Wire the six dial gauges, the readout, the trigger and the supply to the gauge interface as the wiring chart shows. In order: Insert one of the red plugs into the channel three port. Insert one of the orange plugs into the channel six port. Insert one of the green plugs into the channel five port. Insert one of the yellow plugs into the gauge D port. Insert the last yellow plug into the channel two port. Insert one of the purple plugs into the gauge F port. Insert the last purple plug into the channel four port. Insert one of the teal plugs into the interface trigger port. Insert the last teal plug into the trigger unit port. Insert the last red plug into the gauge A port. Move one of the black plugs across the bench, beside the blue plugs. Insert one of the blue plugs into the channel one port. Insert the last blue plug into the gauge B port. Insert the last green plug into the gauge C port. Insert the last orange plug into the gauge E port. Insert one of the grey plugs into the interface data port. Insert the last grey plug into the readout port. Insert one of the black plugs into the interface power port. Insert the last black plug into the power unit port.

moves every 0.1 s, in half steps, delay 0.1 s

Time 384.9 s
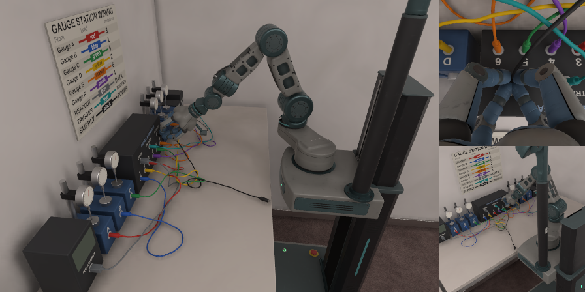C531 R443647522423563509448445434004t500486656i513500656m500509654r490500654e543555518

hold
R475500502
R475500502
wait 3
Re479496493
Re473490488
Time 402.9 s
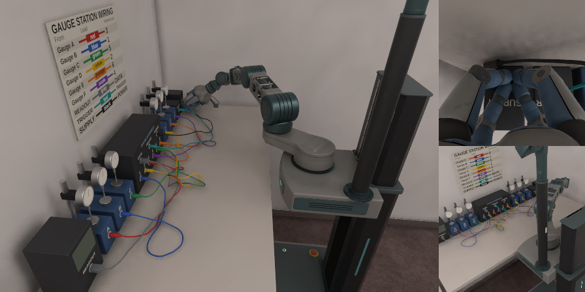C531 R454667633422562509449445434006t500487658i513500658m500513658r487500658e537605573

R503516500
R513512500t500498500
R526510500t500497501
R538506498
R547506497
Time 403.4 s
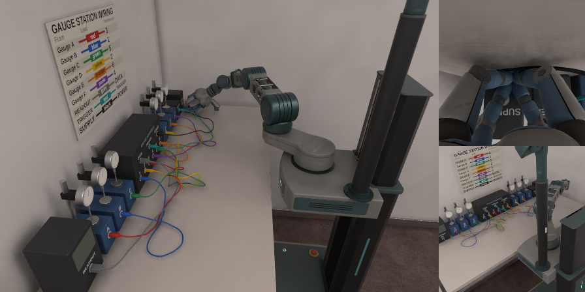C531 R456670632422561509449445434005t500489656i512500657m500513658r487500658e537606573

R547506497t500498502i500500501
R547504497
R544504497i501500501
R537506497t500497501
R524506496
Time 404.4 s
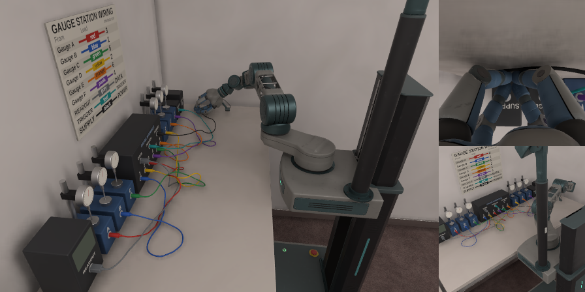C531 R470670631421561509449444434005t500488657i512500658m500513658r487500658e544601571

R502494501t500483500i516500500m500511500r490500499
R502482501t500482501i517500500
R500472503498506499500t500486501i513500500
R499468504498524499500t500491500i503500500
R498472506500544497500t500501500i497500500
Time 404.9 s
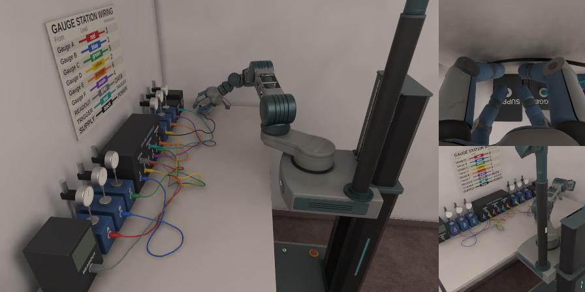C531 R470666632422562512446444437035t500469658i529500657m500523658r477500657e543595568

R498482506499560494500t500507500i495500500
R501488508498570493500t500508500i496500500
R501492511497574495500e437458404
R501490511498574496500
R500492510499570494500t500501500
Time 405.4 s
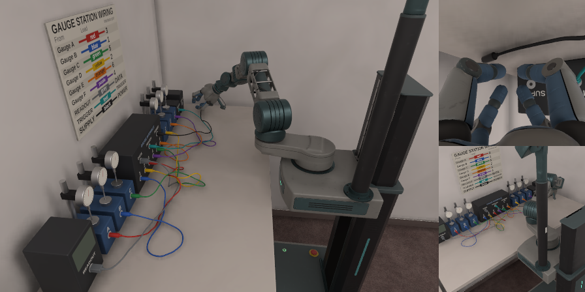C531 R470662636443565550419445478029t500475657i524500657m500524658r477500657e529583545

R500496510498564493500
R499502507498544496500
R500506503501522498500
R503504503501508498500
hold
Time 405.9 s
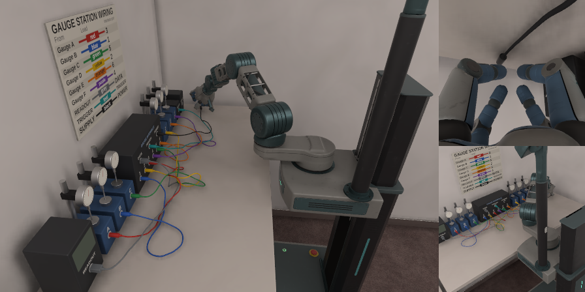C531 R471662638467567567416447511028t500476657i524500657m500524658r477500657e520583538

hold
hold
R502504504500510500500
R502506510500518500500
R501510514500530500500
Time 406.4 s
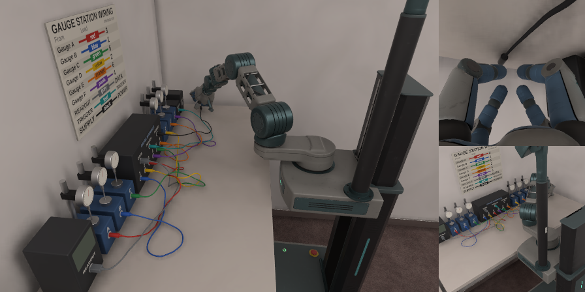C531 R471662639469567568416448514028t500476657i524500657m500524658r477500657e519583538

R506512518500538500500
R504518517500534500500
R504522514500528500500
R504524508
R502524501
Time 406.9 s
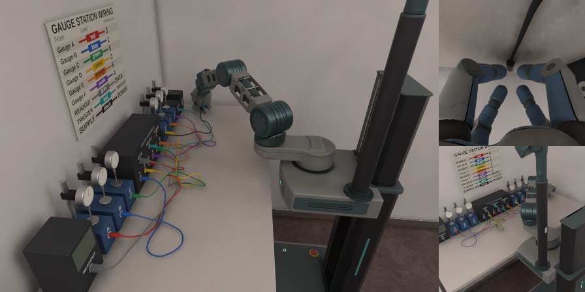C531 R473666643489567573423447537028t500476657i524500657m500524658r477500657e511591539

R503518500
R501516498
R500514500
hold
Rt500496502i503500502
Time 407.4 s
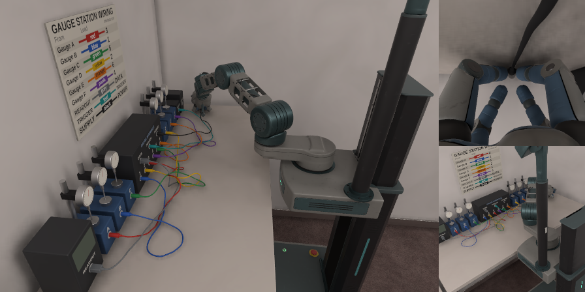C531 R473669643490567574424447538026t500479656i522500656m500524658r477500657e510593539

hold
Rt500502502i498500502m500493500r505500501
Rt500501500i499500500m500496498r503500499
Rt500504498i493500497m500490496r509500496
Rt500507496i487500493m500486492r514500492
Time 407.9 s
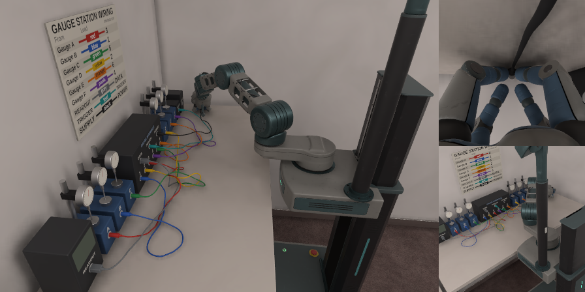C531 R473669643490567574424447538018t500481656i519500656m500518656r481500656e509593539

Rt500508495i486500492m500486492r514500492
Rt500508497i486500493m500489495r511500495
Rt500508497m500493497r507500497
Rr506500497
hold
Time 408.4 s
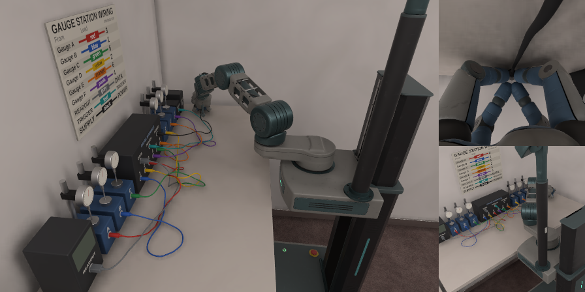C531 R473670643490567574424447538008t500483655i517500655m500510652r489500652e509593539

Rt500509495i483500491m500491494r509500494
R500504500t500512494i479500489m500487492r513500492
R500502500t500513493i479500488m500486491r514500492
R500490500i479500488
R500478500r513500492
R503468497500490500500t500508496i486500492m500494496r506500496
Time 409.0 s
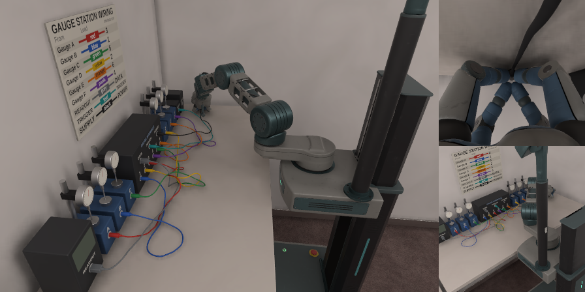C531 R473669643490567573424448538007t500483655i517500655m500509652r490500652e510593539

R504466495500478500500t500503499i493500497m500501500r499500500
R506472492500460500500t500504498i491500496m500499499r501500499
R506480489500444500500t500507497i488500495m500495498r505500498
R503486487503434497500t500509496i485500493m500492496r508500496e568472525
R495490488505430494500t500511494i483500490m500490494r510500494e561490533
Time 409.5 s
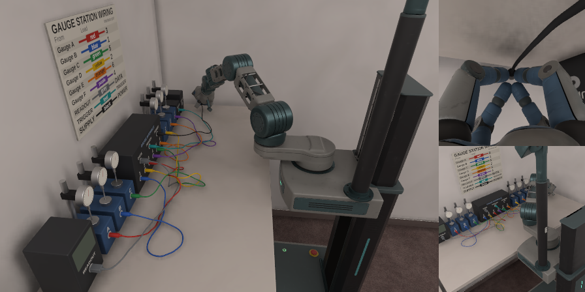C531 R473661641468567567415448511009t500482656i517500656m500510653r489500653e522582541

R485492487509428489500t500512494i481500489m500488493r512500493e551502539
R478492489511428486500t500513493i479500487m500486491r514500491
R473492488514428486500t500513493
R472494487517430488500
R471496489518438491500
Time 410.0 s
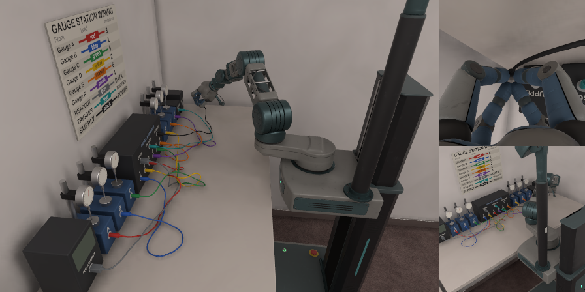C531 R467659637440567543422461452007t500483655i516500655m500509652r490500652e532584552

R468498492515446494500
R463502495510462498500
R464506499506478499500
R472508500t500511495i483500490m500490494r510500494
R483506502t500506498i490500495m500497499r503500499
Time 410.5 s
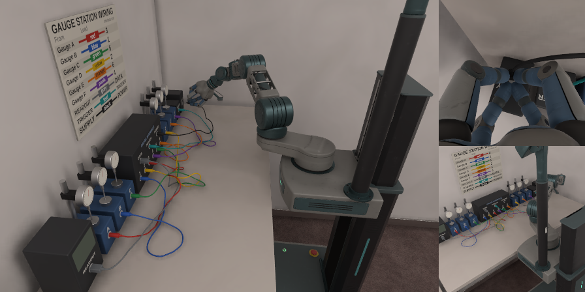C531 R459659635430566527442470425007t500483655i516500655m500509652r490500652e533590560

Rt500504499i493500497m500501500r499500500
R497500500502500501500t500504498
Rm500499499r501500499
hold
hold
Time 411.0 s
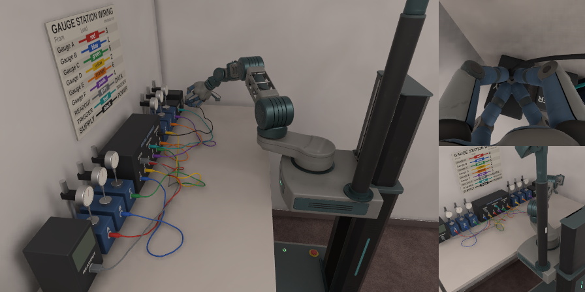C531 R457660635430566527443470424011t500481656i517500656m500511653r488500653e532592560

R497498497
R494496498
R494496498
R494496498
hold
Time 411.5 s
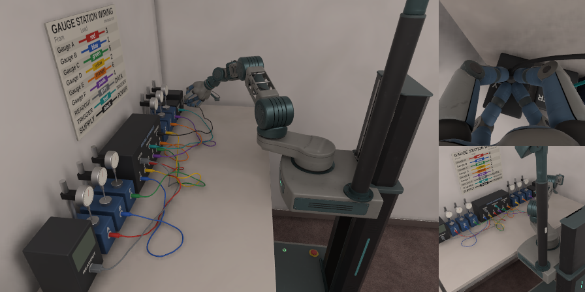C531 R456660635430566527443470424011t500481656i517500656m500511653r488500653e531592560

hold
hold
R499500502
R497502500
hold
R498502499
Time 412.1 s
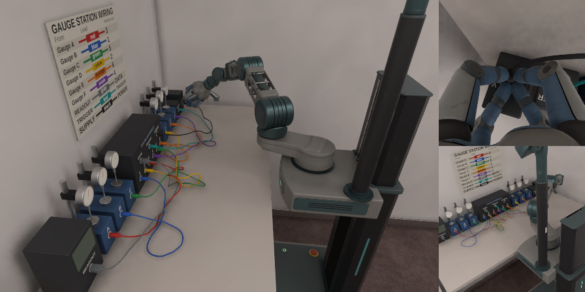C531 R455660635430566527443470424011t500481656i517500656m500511653r488500653e531592560

hold
hold
hold
R497500500
hold
R497500500
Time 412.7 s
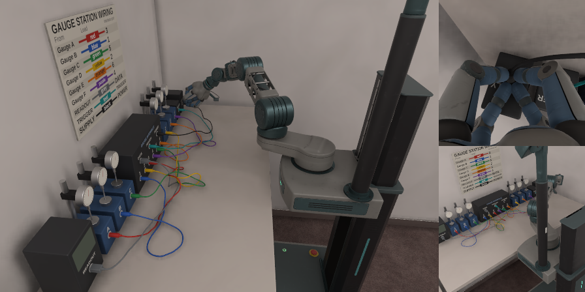C531 R455660634430566527443470424011t500481656i517500656m500511653r488500653e531592560

R497500500
R496500499
hold
hold
R497500500t500507497i490500495m500495498r505500498
